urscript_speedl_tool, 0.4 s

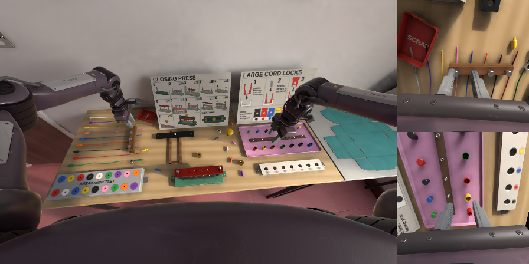R 372 582 358, 0 100 0, 8 0 -100, 37. L -365 598 455, 0 100 0, 8 0 -100, 31. Base. Head -2 56. Camera 691, 0 83 55, 100 0 0

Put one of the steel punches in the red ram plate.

speedl(in_tool([0.000, 0.000, 0.000, 0.00, 0.00, 0.00]), a=5) # right
rq_move(170) # right
speedl(in_tool([-0.042, -0.037, 0.003, 0.00, 0.00, 0.00]), a=5) # left
rq_move(184) # left
set_base([0.000, 0.000, 0.000])
set_head([0.00, 0.00])
